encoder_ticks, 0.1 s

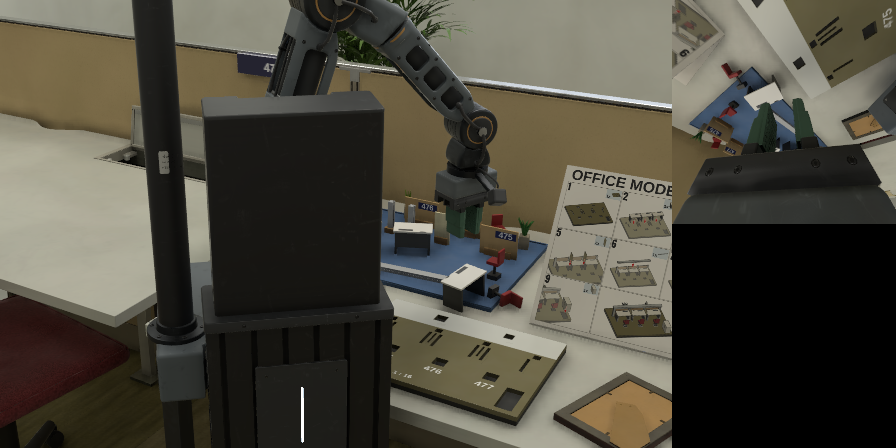R joints 80 9 128 2 42 -104, 124 -334 195, 3 0 -100, -39 92 -1, 23. Torso joints 489. Base. Camera -1267 136 812, 91 -16 -39, -17 -99 0
2956,2152,3508,2072,2529,862,23,489,0,0,2048

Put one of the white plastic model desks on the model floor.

2910,2184,3459,2086,2542,1090,59,489,0,0,2048
